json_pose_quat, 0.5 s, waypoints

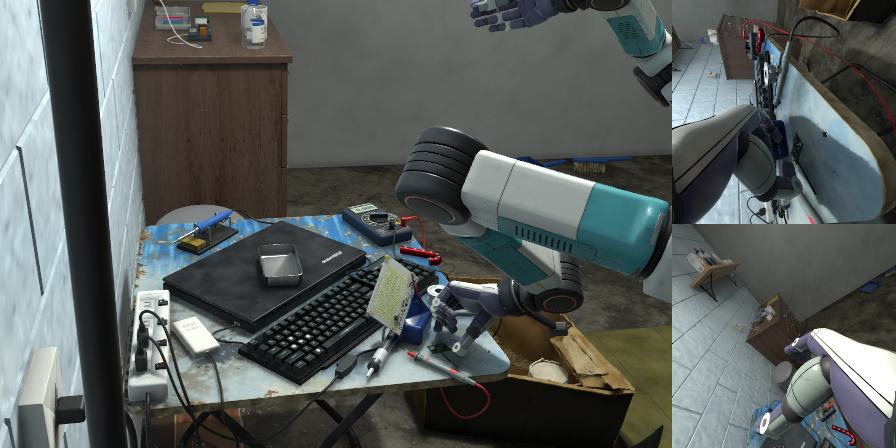R 637 -193 1051, 82 48 -32, 45 -88 -16, 93, tips 15 -10 122, 21 103 119, 4 105 123, -13 105 119, -28 101 98. L 520 82 566, 42 59 -69, -81 58 0, 16, tips 17 -23 104, 17 -72 105, 6 -36 87, -8 -31 78, -18 -33 70. Camera 104 1036 1256, 50 -75 -43, -83 -56 3
{"right": {"position": [0.637, -0.193, 1.051], "rotation": [0.202, -0.799, -0.145, -0.548], "gripper": 0.093, "thumb": [0.015, -0.010, 0.122], "index": [0.021, 0.103, 0.119], "middle": [0.004, 0.105, 0.123], "ring": [-0.013, 0.105, 0.119], "little": [-0.028, 0.101, 0.098]}, "left": {"position": [0.520, 0.082, 0.566], "rotation": [0.348, -0.420, 0.818, 0.181], "gripper": 0.016, "thumb": [0.017, -0.023, 0.104], "index": [0.017, -0.072, 0.105], "middle": [0.006, -0.036, 0.087], "ring": [-0.008, -0.031, 0.078], "little": [-0.018, -0.033, 0.070]}}

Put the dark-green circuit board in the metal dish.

{"right": {"position": [0.638, -0.193, 1.051]}, "left": {"position": [0.521, 0.085, 0.550], "rotation": [0.347, -0.421, 0.819, 0.180], "gripper": 0.017, "thumb": [0.016, -0.022, 0.105], "index": [0.017, -0.072, 0.106], "ring": [-0.008, -0.031, 0.079], "little": [-0.017, -0.032, 0.071]}}
